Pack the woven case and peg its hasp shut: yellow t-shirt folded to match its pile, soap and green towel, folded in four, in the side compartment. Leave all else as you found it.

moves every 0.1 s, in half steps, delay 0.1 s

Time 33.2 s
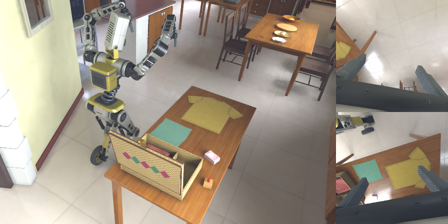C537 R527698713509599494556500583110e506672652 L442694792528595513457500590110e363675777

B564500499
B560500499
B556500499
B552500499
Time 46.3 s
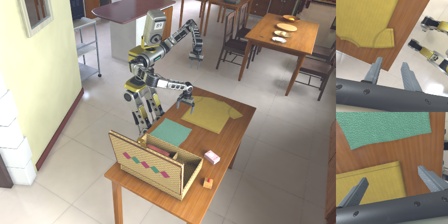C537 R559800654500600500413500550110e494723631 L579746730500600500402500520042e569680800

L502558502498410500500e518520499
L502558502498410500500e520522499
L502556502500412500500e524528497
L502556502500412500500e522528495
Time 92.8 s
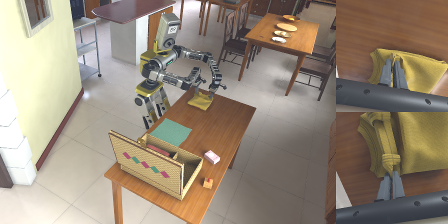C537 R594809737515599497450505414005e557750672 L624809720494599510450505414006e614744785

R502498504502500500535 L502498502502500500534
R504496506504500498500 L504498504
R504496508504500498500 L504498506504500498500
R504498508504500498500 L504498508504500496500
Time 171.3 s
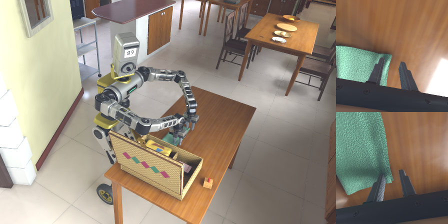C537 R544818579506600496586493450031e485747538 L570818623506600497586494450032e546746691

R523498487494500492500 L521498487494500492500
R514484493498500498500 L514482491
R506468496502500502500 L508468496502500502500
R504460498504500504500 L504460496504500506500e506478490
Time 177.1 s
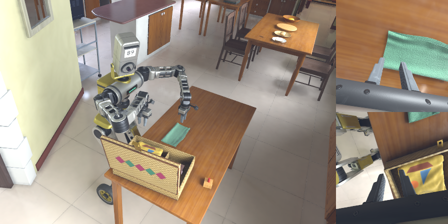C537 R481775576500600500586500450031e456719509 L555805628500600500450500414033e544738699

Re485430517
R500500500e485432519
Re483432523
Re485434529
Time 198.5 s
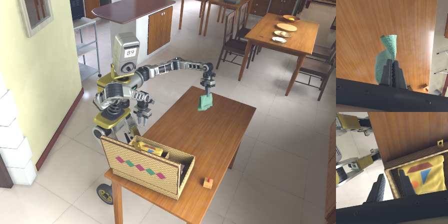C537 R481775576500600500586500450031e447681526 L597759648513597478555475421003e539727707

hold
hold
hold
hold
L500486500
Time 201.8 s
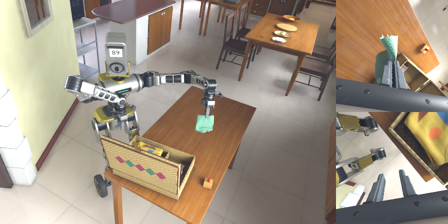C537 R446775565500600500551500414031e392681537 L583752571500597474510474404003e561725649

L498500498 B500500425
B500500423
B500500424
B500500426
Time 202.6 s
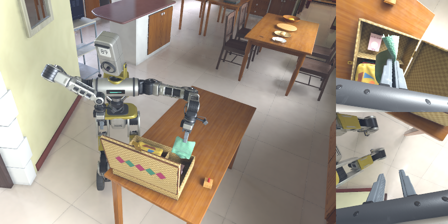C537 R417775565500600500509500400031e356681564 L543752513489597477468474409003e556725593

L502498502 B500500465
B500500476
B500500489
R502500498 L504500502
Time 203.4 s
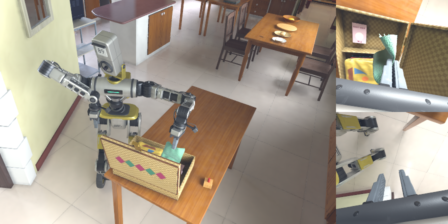C537 R410775567500600500498500400031e349681573 L529752501486597478457474413003e551725579

hold
hold
hold
hold
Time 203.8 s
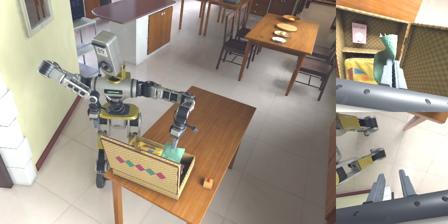C537 R410775567500600500498500400031e349681573 L529752501486597478457474413003e551725579

hold
hold
hold
hold
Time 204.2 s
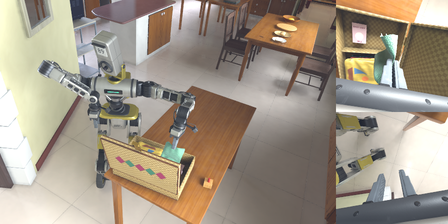C537 R409775567500600500498500400031e349681573 L529752501486597478457474413003e551725579

hold
hold
hold
hold
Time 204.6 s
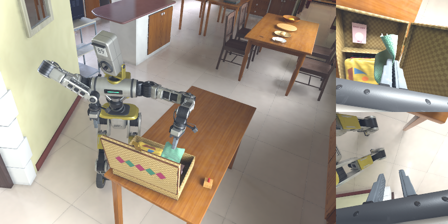C537 R409775567500600500498500400031e349681573 L529752501486597478457474413003e551725579

hold
hold
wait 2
L494514490496498498500
L489528478492496498500
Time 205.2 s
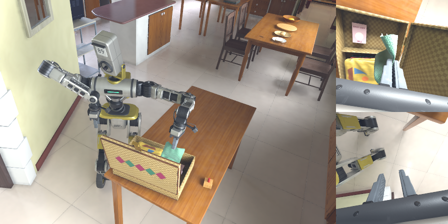C537 R409775567500600500498500400031e349681573 L529752501486597478457474413003e551725579

L487534473492496498500
L489532474492496498500
L489534474490496498500
L489534474490496496500
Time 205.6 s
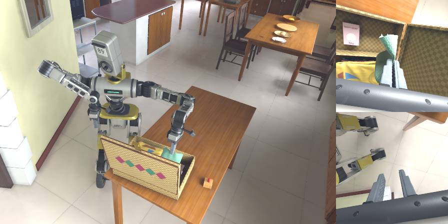C537 R409775567500600500498500400031e349681573 L526758496489595472459470414003e551727578

L489536476492496496500
L489534474492496498500
L489534474490496498500
L489534476490496498500
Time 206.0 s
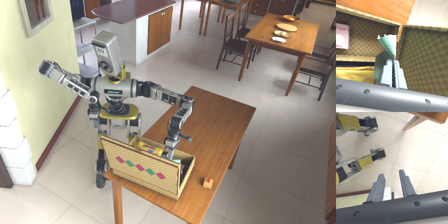C537 R409775567500600500498500400031e349681573 L524766490492594466461466414003e550730576

L493540486
L498544494
L500546498
L500546500
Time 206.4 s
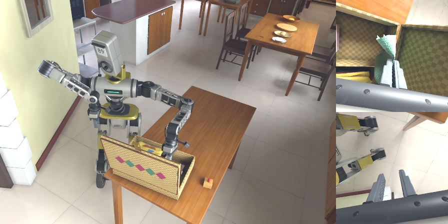C537 R409775567500600500498500400031e349681573 L522775487494592462462462415003e549733575

L500544498
L500542498
L502538504
L504532510
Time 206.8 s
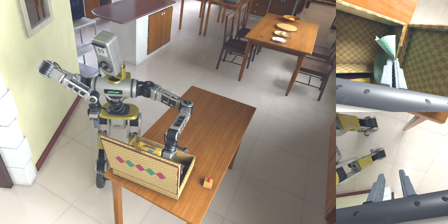C537 R409775567500600500498500400031e349681573 L522784486494592462462462415003e549736575

L503530512
L504530510
L502534504
L502534500
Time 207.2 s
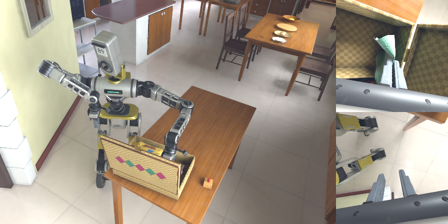C537 R409775567500600500498500400031e349681573 L523791488494592462462462415003e551738578

L500522500
hold
hold
hold
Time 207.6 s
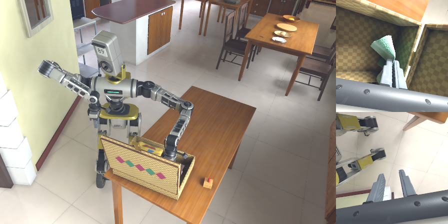C537 R409775567500600500498500400031e349681573 L523796489494592462462462415003e550740577

hold
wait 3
L505506512
L511514524
L513518531
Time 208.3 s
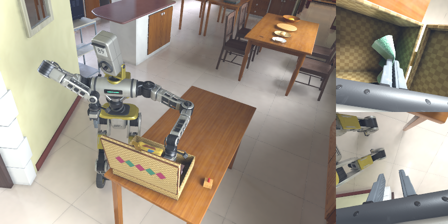C537 R409775567500600500498500400031e349681573 L524797490494592462462462415003e551740578

L513518529
L511520524
L511522522
L509524520
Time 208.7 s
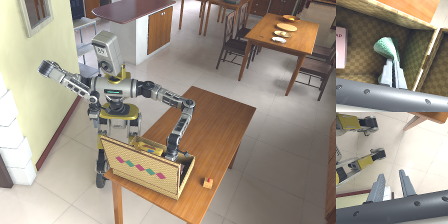C537 R409775567500600500498500400031e349681573 L527801496494592462462462415003e554740584

L507522518
L507524518
L507524518
L503524516502500498500e504496508
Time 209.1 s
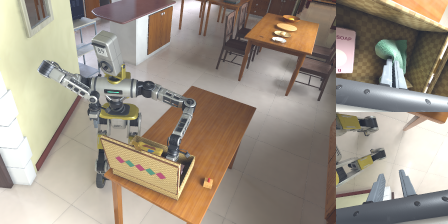C537 R409775567500600500498500400031e349681573 L528806500494592462463462415003e556741587

L503524512
L504524510502500498500
L506526510
L506526510504500498500
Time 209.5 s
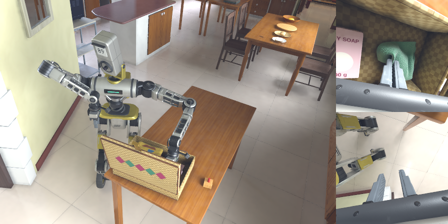C537 R409775567500600500498500400031e349681573 L529812503495593463462464415003e556741588

L508524510
L504514506
hold
hold
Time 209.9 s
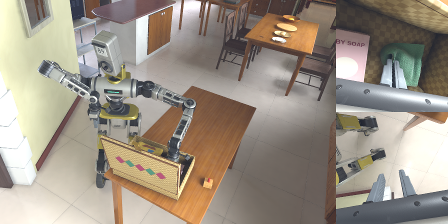C537 R409775567500600500498500400031e349681573 L530816505496593464462466414003e556742589

L502498502504500498531
L504496502508500496500
L502494502508500496500
L500494502508500496500
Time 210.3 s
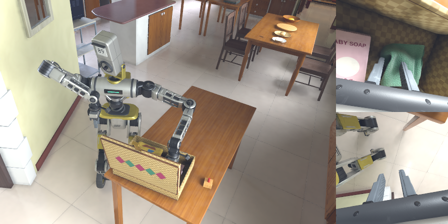C537 R409775567500600500498500400031e349681573 L531815505497595468461470413034e556742588

L500492502508500496500
L500492502508500498500
hold
L500500500502500498500
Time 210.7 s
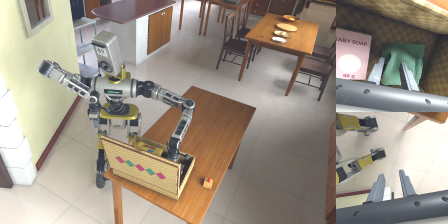C537 R409775567500600500498500400031e349681573 L531814506499596473461475411034e555742586

hold
L500500500500500500500
L500498500
L504482504504500498500
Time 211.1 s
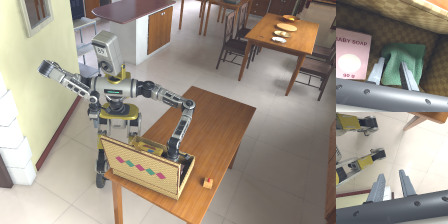C537 R409775567500600500498500400031e349681573 L531814506500597474461476411034e555742585

L506466506510500494500
L506458506512500495500
L506456506514500495500
L506448498516500495500
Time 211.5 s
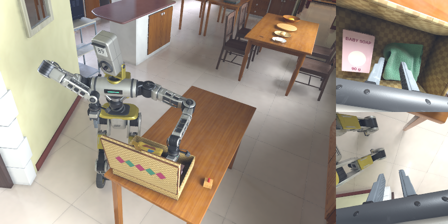C537 R409775567500600500498500400031e349681573 L532806507503598481460483410034e554740585

L507440488516500493500
L507438484516500493500
L507444486516500493500
L504466492
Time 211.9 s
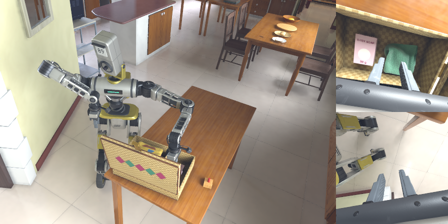C537 R409775567500600500498500400031e349681573 L533794505508599493460496409034e551737578

L502488496504500498500
hold
hold
hold
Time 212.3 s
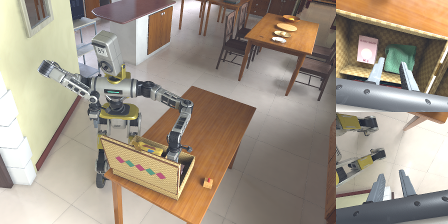C537 R409775567500600500498500400031e349681573 L534791504509599496459500409034e549735575

hold
hold
L500502500
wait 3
L516504511502500504500
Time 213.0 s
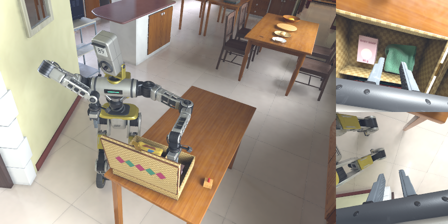C537 R409775567500600500498500400031e349681573 L534791504509599496459500409034e549736575

L533508519502500506500
L539510522502500508500
L537510520504500508500
L535510520506500508500
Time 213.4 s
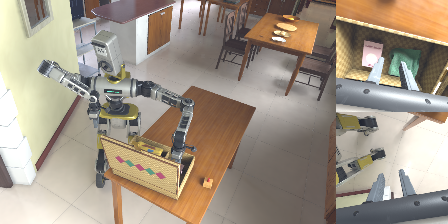C537 R410775567500600500498500400031e349681573 L540793507504600497459499409034e552736579

L533512519504500508500
L521508513
hold
L500498500500500500500
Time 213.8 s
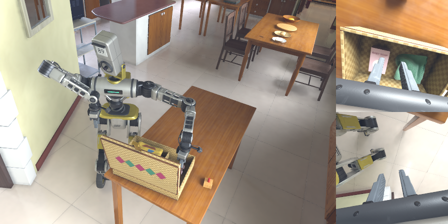C537 R410775567500600500498500400031e349681573 L546795511500600500459500409034e554736583

hold
L500500500
hold
L486506497500502500503
L464514496500504498500e496498494
L448520496498504494495e494498490
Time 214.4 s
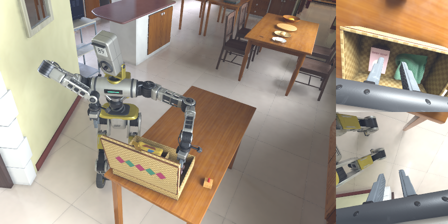C537 R410775567500600500498500400031e349681573 L545795511500600500459500409037e554737582

L444522496496506494500
L444522496496506496500
L446522494498506496500
L458528494498504496500
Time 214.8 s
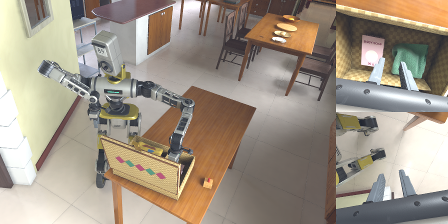C537 R409775567500600500498500400031e349681573 L533799510504600497455500411032e552737580

L478538497
L492544502
L498546500
L498546500
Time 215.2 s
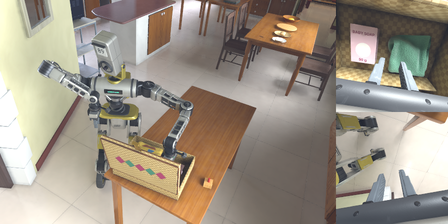C537 R409775567500600500498500400031e349681573 L527807509506600497454500411032e550740577

L498548502
L500538502
hold
L500502500
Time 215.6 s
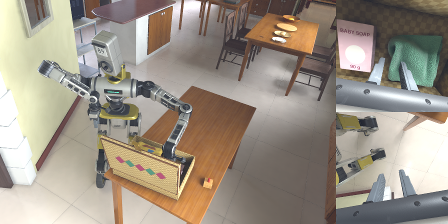C537 R409775567500600500498500400031e349681573 L527817509506600497454500411032e549743576

hold
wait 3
L500498500
hold
hold
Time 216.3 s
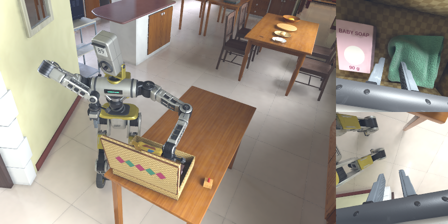C537 R409775567500600500498500400031e349681573 L527817509506600497454500411032e549743576

hold
L500500500500500500497
hold
L500500500500500500497
hold
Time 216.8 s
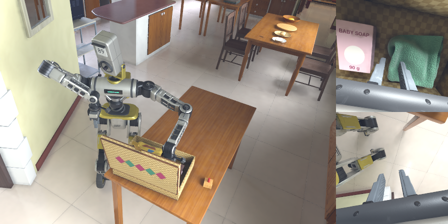C537 R409775567500600500498500400031e349681573 L527817509506600497454500411029e549743576

L500500500500500500497
hold
L500500500500500500497
hold
